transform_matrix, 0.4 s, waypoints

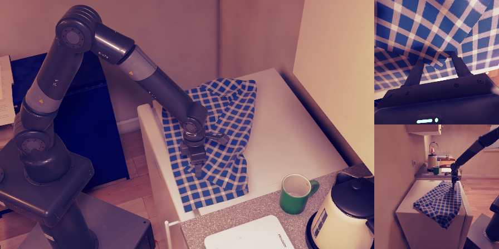R 227 -481 868, -1 1 -100, -78 -62 0, 68. Camera -564 -896 2038, 59 33 -74, 44 -90 -5
matrix: 0.620 -0.785 -0.008 0.227 -0.785 -0.620 0.008 -0.481 -0.011 0.002 -1.000 0.868; gripper: 0.068

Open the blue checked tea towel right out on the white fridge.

matrix: 0.620 -0.784 0.000 0.227 -0.784 -0.620 0.008 -0.482 -0.006 -0.006 -1.000 0.864
